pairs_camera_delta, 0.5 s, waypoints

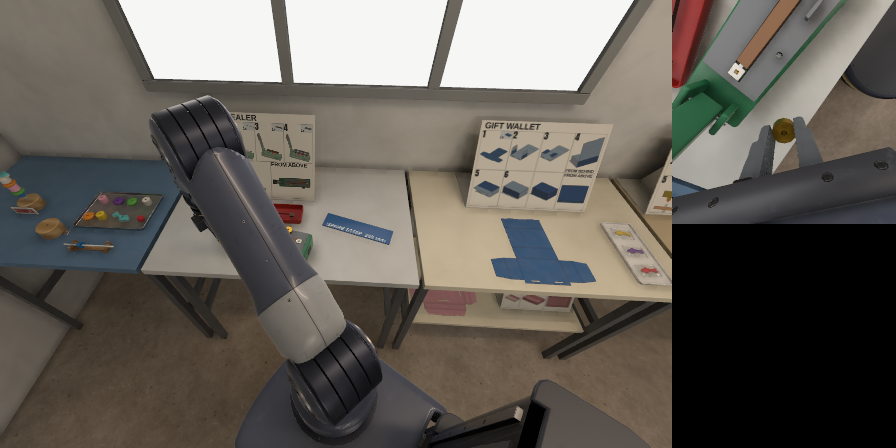R -334 40 867, 0 64 77, 68 57 -47, 24. Base. Camera 1551, 0 -64 -77

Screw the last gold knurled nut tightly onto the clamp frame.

position x=+57 y=-26 z=+21 rotation rx=-0.1 ry=-35.6 rz=-43.5 grip=-11 | base forward=+0 left=+0 turn_left=+0.0
